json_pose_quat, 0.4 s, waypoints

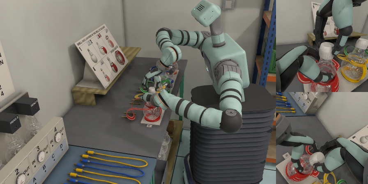R 454 195 976, 0 0 -100, 100 -9 0, 28, tips 12 18 104, 20 59 105, 6 59 104. L 454 199 918, -22 -74 -64, -93 35 -9, 42, tips 14 -12 104, 20 -62 105, 6 -71 104. Base. Camera 486 1394 1596, 3 -88 -47, -100 -1 -5
{"right": {"position": [0.454, 0.195, 0.976], "rotation": [0.001, -0.738, -0.675, -0.002], "gripper": 0.028, "thumb": [0.012, 0.018, 0.104], "index": [0.020, 0.059, 0.105], "middle": [0.006, 0.059, 0.104]}, "left": {"position": [0.454, 0.199, 0.918], "rotation": [0.325, 0.500, -0.754, 0.273], "gripper": 0.042, "thumb": [0.014, -0.012, 0.104], "index": [0.020, -0.062, 0.105], "middle": [0.006, -0.071, 0.104]}, "base": [0.000, 0.000, 0.000]}

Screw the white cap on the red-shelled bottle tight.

{"right": {"position": [0.454, 0.194, 0.975], "rotation": [-0.003, -0.740, -0.672, -0.001], "gripper": 0.013, "thumb": [0.016, 0.039, 0.098], "index": [0.018, 0.047, 0.102], "middle": [0.006, 0.051, 0.102]}, "left": {"position": [0.455, 0.198, 0.918], "rotation": [0.325, 0.501, -0.754, 0.274], "gripper": 0.028, "thumb": [0.014, -0.031, 0.100], "index": [0.019, -0.052, 0.103], "middle": [0.005, -0.063, 0.103]}}
